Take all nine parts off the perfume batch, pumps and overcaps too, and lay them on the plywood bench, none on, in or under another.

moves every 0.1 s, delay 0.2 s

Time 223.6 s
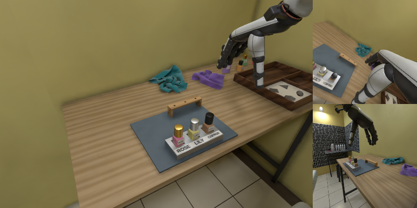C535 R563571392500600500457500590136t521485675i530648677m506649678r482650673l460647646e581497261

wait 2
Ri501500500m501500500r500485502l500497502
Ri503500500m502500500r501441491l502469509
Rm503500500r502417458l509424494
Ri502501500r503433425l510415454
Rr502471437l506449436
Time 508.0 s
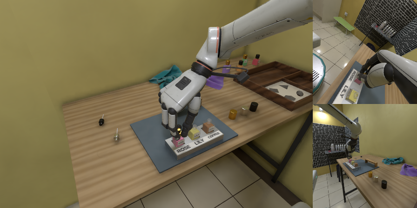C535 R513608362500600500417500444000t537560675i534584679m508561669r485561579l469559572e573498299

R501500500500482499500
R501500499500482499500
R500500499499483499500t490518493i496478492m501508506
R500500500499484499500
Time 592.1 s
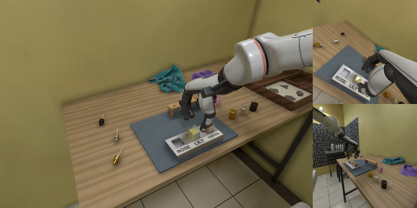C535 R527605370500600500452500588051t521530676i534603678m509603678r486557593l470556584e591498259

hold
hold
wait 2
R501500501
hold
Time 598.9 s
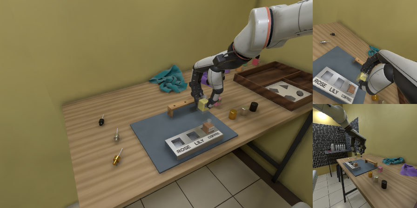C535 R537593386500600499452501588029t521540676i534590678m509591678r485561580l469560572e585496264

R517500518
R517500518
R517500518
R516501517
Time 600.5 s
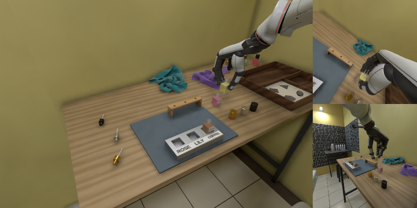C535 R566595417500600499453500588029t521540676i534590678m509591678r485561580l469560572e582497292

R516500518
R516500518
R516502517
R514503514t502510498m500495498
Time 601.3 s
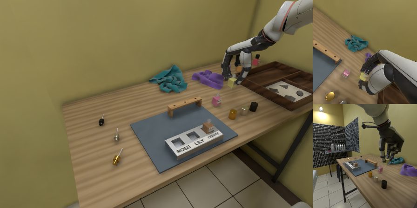C535 R578598432500600499453500588029t521540676i534590678m509591678r485561580l469560572e585501307

R502522504
R501521502
R500522500
R500520500
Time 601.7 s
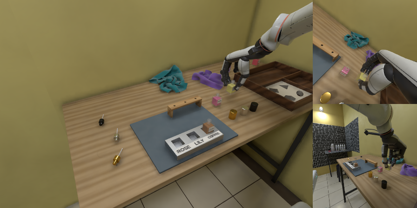C535 R580608435500600499453501588029t521540676i534590678m509591678r485561580l469560572e587503313

R500516499
R500510499
R500504499
hold
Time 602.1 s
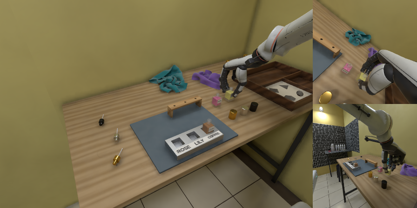C535 R580617435500600499453500588029t521540676i534590678m509591678r485561580l469560572e587505317

hold
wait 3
R500498498
hold
hold
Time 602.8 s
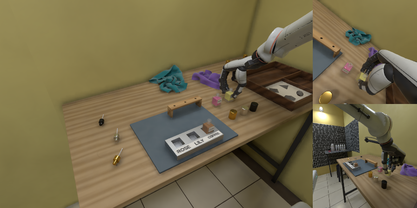C535 R580617435500600500453500588029t521540676i534590678m509591678r485561580l469560572e587505317

hold
R500499499
R500500499
R500501499
R500501499
R500501499
hold
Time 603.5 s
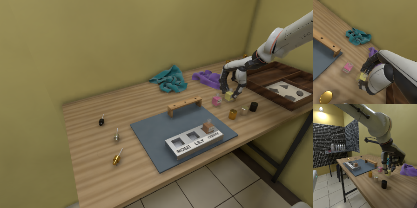C535 R580618435500600500453500588029t521540676i534590678m509591678r485561580l469560572e587505317

R500500498
R500500498
R501501499
hold
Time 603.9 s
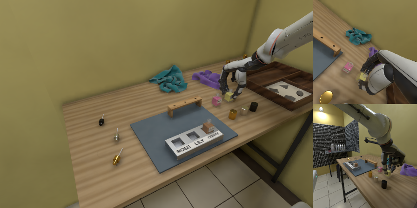C535 R580618435500600500453500588029t521540676i534590678m509591678r485561580l469560572e587505317

R500500499
R500501499
hold
R500499499
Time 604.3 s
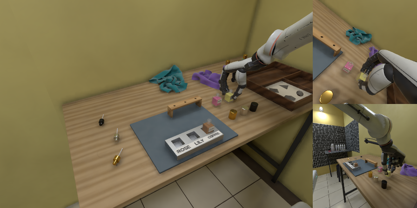C535 R580619435500600500453500588029t521540676i534590678m509591678r485561580l469560572e587505317

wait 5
Ri499495499m500496499
Rt500504499i500498499m500498499
Rt500499500i500501500m500501500
hold
Rt500498500i500502500m500502500
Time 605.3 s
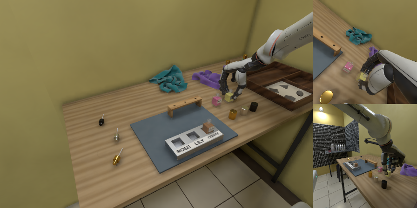C535 R580619435500600500453500588030t521539676i534591678m509591678r485561580l469560572e587505317

Rt500498500i500502500m500502500
Rt500496500i500504500m500504500
Rt500492500i500510500m500509500r500500504l501498505
Rt500494500r500498506l500498504
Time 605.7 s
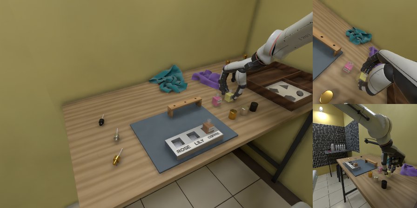C535 R580619435500600500453500588035t521537676i534594678m509594678r485561580l469560572e587505317

Rm500506500r501497510l500497508
Rm500502500r500498507l500499505
Rr500499507l500501504
Rr500500503l501500502
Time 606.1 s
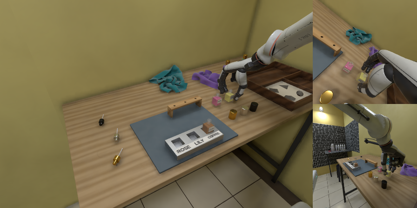C535 R580619435500600500453500588051t521531676i534603678m509603678r486558588l469556579e587505317

Rr500500503l501500502
hold
Rl501499502
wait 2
R500495499l500500501
R500488499
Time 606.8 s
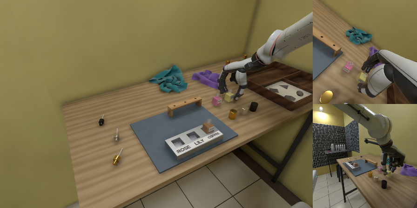C535 R580619435500600500453500588051t521530676i534603678m509603678r486557594l470556584e587505317

R500479499
R500473499
R500469499
R499469498
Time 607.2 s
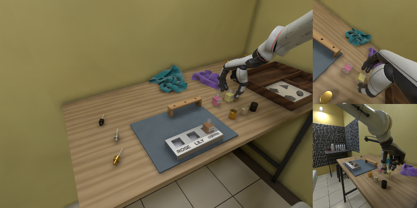C535 R580615435500600500453500588051t521530676i534603678m509603678r486557594l469556585e587504316

R497473495
R495479491
R491487484
R487493478
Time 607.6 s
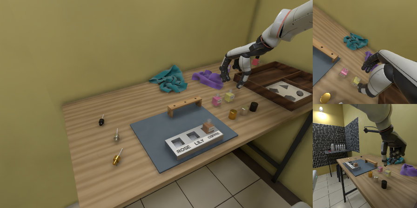C535 R579602434500600500453500588051t521530676i534603678m509603678r486557594l469556585e586502310

R485496475
R485498475
R484499475
R483498475
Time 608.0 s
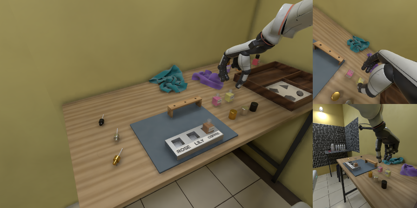C535 R574598426500600500453500588051t521530676i534603678m509603678r486557594l469556585e584499301

R484498475
R483499474
R484500475
R484499476
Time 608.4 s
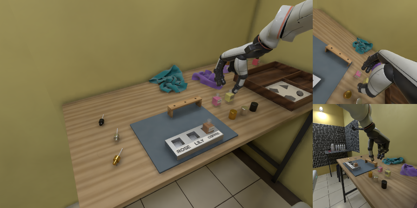C535 R567598415500600501453500588051t521530676i534603678m509603678r486557594l469556585e582496291

R484498475
R483498475
R483499475
R484499474
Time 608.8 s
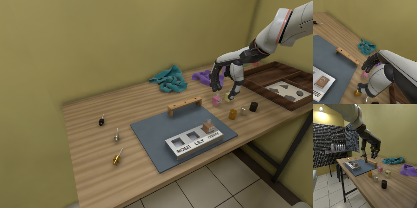C535 R559598405500600501453500588051t521530676i534603678m509603678r486557594l469556585e581495281

R485498474
R484498474
R483499474
R484499474
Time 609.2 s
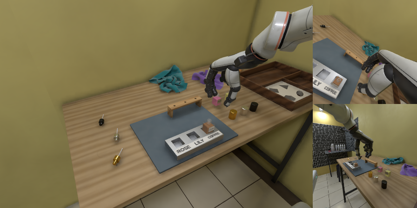C535 R552597394500600501453499588051t521530676i534603678m509603678r486557594l469556585e582496270

R485501476
R486503478
R489511484498499501500
R494518492
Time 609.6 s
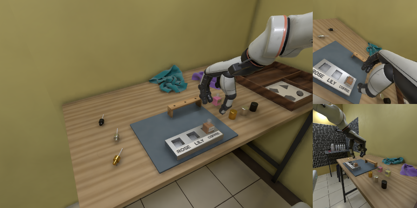C535 R545597383500600501453499588051t521530676i534603678m509603678r486557594l469556585e585497260

R498520497499500500500
R500515499
R501508499
hold
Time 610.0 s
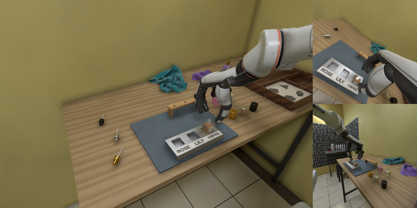C535 R541604378500600499452501588051t521530676i534603678m509603678r486557594l469556585e586497260

R501500500
hold
hold
hold
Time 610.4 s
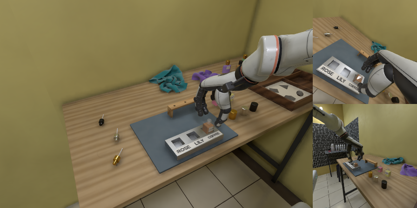C535 R542606378500600499453501588051t521530676i534603678m509603678r486557594l469556585e586497261

R500500500
R500500501
hold
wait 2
R501503500
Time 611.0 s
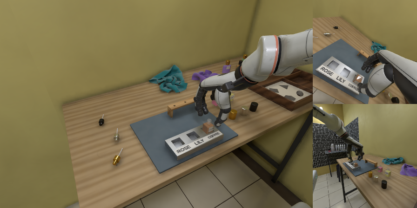C535 R542606378500600499453501588051t521530676i534603678m509603678r486557594l469556585e586497261

R501506500t500499500
R500510501t501503500i499498500m500498500r500500499l501500499
R500512501t500501500l501500500
R501513500t500502500
R501512500t500506499i500497499m500497499r500500497l500500498
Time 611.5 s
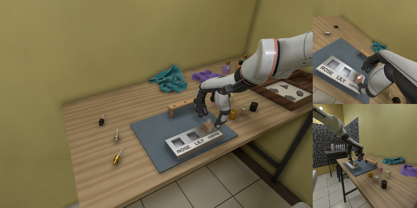C535 R542609378500600499452501588051t521530676i534603678m509603678r486557594l470556584e585497263

R500510500t500501500i500499500m500499500r500499500l500499500
R500506500501500501500t500499500i500501500m500501500r500500501l500500501
Rt500497501
hold
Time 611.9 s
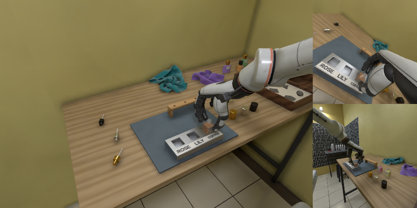C535 R542614378500600499453501588043t521535676i533600677m509600677r486557592l470556583e584496266

R500500499
hold
hold
hold
Rt500506500i500496500m500496500
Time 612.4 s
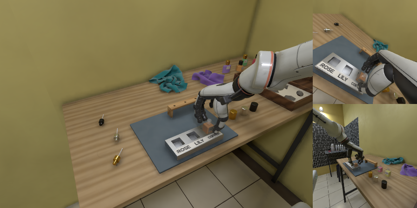C535 R542615378499600500452500588048t521532677i533601678m509601678r486557594l470556585e584496266

hold
Rt500505500i500496500m500496500
Rt500504500i500496500m500496500
Rt500504500i500496500m500496500
Rt500504500i500496500m500496500
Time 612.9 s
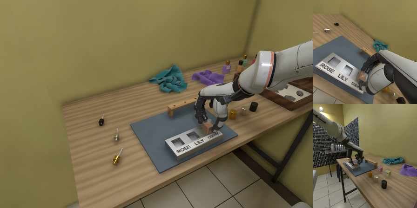C535 R542615378499600500452500588038t521538677i533597678m509597678r486557594l470556585e584496266

Rt500501500i500496500m500496500
Ri500501500m499500500
Rt500505499i500499500m500499500r500500499l500500499
Rt501510498i500498500m500498499r500500496l501500496
Rt501512497i500495499m500495498
Rr500500496l501501496
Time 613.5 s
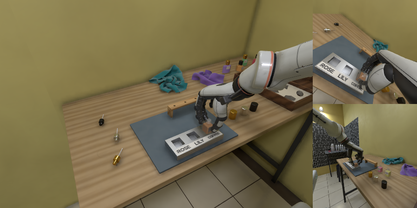C535 R542615378499600500452500588032t521540677i533594678m509593678r486557594l470556584e584496266

Ri499494498m500494498r500500496l501501496
Rr500500496
Rt500511497r500501496l500501497
Rr500501496l500501497
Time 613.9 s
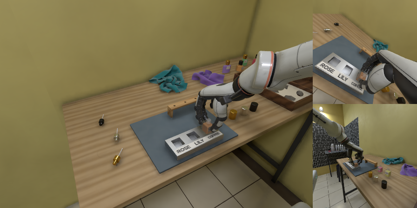C535 R542615378499600500452500588029t522542676i534593678m509593678r486557588l470557579e584496266

hold
R501498500r499501496l500501497
R501496500
R501494500
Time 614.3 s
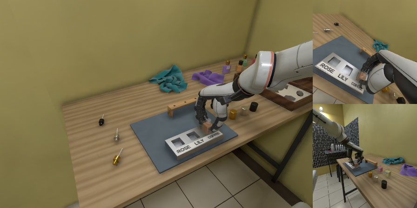C535 R542615378499600500452500588029t521542676i533593678m509593678r486558583l470558575e584496266

R500493500t501511498r500502498l500501499
R500493500
R500493500
R501493499
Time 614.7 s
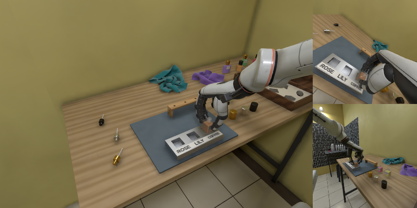C535 R542613378499600500453500588029t521542676i533593678m509593678r486559580l469559573e585496265

R501494499
R500494500
R500494500
R500494499
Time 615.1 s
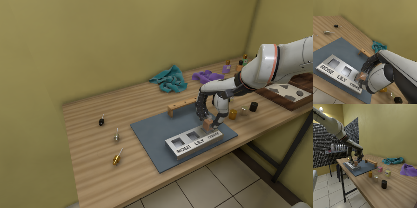C535 R542610378499600500453500588029t521542677i533593678m509593678r486560580l469560572e585497263

R500495499
R500496500
hold
hold
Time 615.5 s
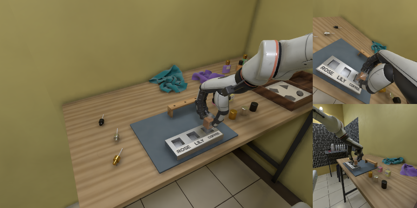C535 R542608378499600500453500588029t521542677i533593678m509593678r486560580l469560572e586497261

R500495501
R500489502
R499482503
R498478504
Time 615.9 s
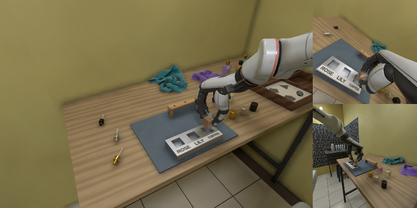C535 R541607378499600500452500588029t521542677i533593678m509593678r486560580l469560572e586497261

R498478505
R500480506
R504484508
R508488511
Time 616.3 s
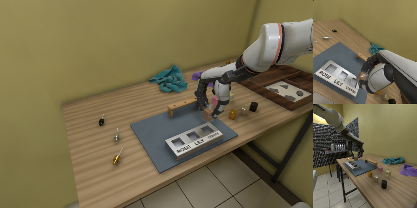C535 R541599380499600500453500588029t521542677i533593678m509593678r486560580l469560572e586497259

R512493515
R515497517
R516499518
R517499518
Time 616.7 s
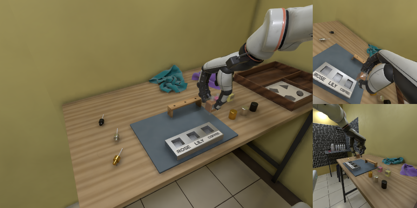C535 R544593384499600500452500588029t521542677i533593678m509593678r486560580l469560572e585497261

R516499517
R516499517
R516500517
R517500518
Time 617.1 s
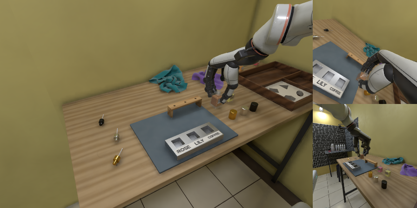C535 R551593392499600499452500588029t521542677i533593678m509593678r486560580l469560572e582496268

R517500519
R517500519
R517501518
R517501518
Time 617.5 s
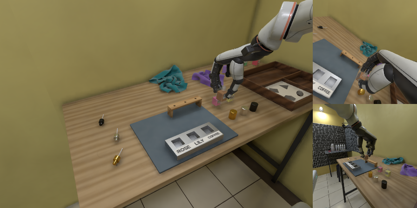C535 R558593400499600499452500588029t521542677i533593678m509593678r486560580l469560572e582495276

R516500518
R516499517
R516499517
R516500517
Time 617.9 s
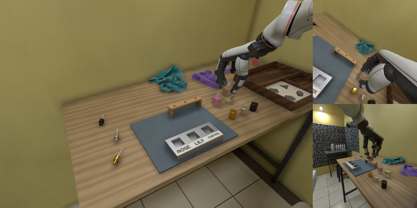C535 R565594408499600499452500588029t521542677i533593678m509593678r486560580l469560572e582496284

R516500517
R517500517
R517499518
R516499518
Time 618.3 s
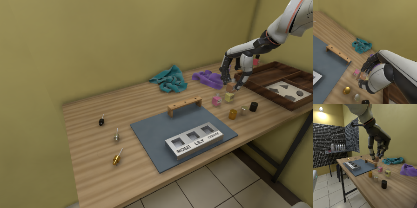C535 R572594416499600499452500588029t521542677i533593678m509593678r486560580l469560572e583497292

R516499517
R516500516
R516500517
R515500518
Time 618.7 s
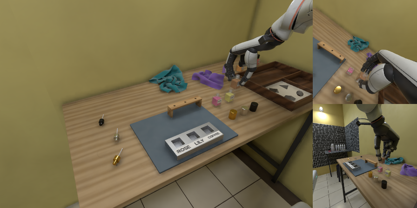C535 R580594424499600499452500588029t521542677i533593678m509593678r486560580l469560572e585498300

R516500518
R516500517
R515502516
R514505514
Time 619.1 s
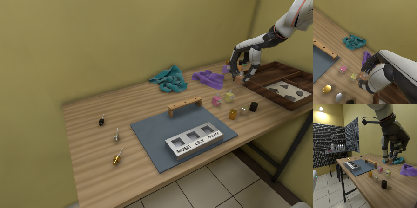C535 R587595432499600499452500588029t521542677i533593678m509593678r486560580l469560572e588501308

R512509513
R509513511
R507518508
R505521504
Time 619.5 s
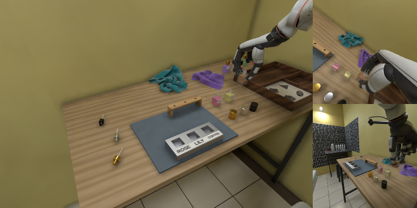C535 R593597439499600499452500588029t521542677i533593678m509593678r486560580l469560572e591504315

R503523502t502511497r499501500
R502523501
R501522500
R500521499
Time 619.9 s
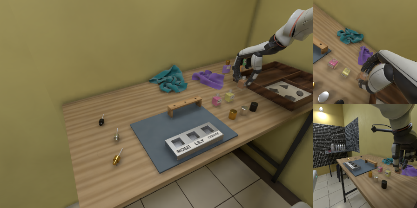C535 R595607442499600499452500588029t522542677i533593678m509593678r486560580l469560572e592507320

R500516499
R499510499
R499504499
hold
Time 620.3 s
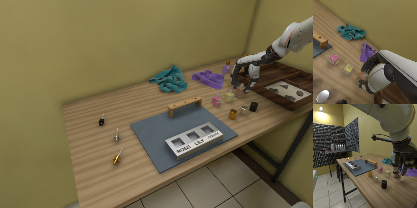C535 R596616442499600499452500588029t522542677i533593678m509593678r485561580l469560572e593509323

hold
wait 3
R500498498
hold
hold
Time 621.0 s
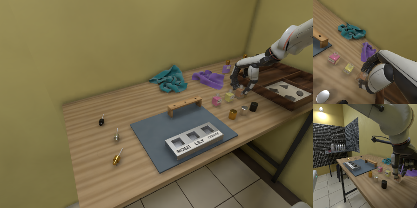C535 R595618442499600500452500588029t522542677i533593678m509593678r485561580l469560572e593510324

hold
hold
R499500499
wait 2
R500499498
R500500499
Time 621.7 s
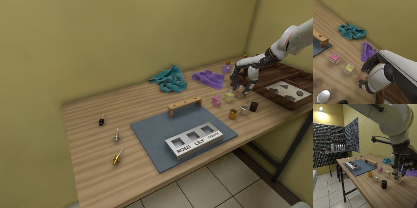C535 R595618442499600500452500588029t522542677i533593678m509593678r485561580l469560572e593509324

R500500499
R500501499
Rt500511497i500495499
R500500499
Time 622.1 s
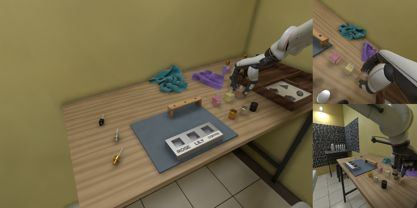C535 R595618442499600500452500588029t522542677i533593678m509593678r485561580l469560572e593510324

R500500499
R500501499
R500501500
hold
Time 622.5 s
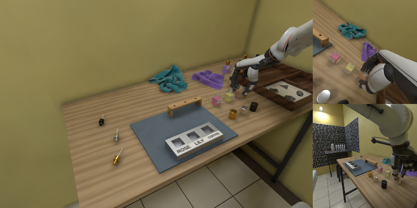C535 R595619442499600500452500588029t522542676i534593678m509593678r485561580l469560572e593510324

R500499499
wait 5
R499499499t500506499i499497500m500497499
Rt500501500i500499500m500499500
Rt500499500i500501500m500501500
Rt500499500i500502500m500502500
Rt500498500i500503500m500503500
Rt500498500i500503500m500503500
Rt500491500i500508500m500507500r500498503l500499502
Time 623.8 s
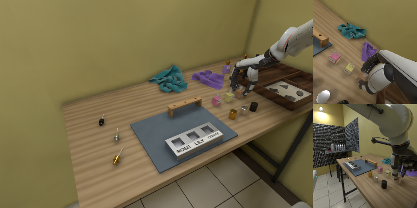C535 R595619442499600500453500588033t522540677i534594678m509594678r485561580l469560572e593510324

Rt500490500i500508500m500508500r500499505l501497507
Ri500506500r500499505l501498504
Rr500498509l501498506
Rl501499506
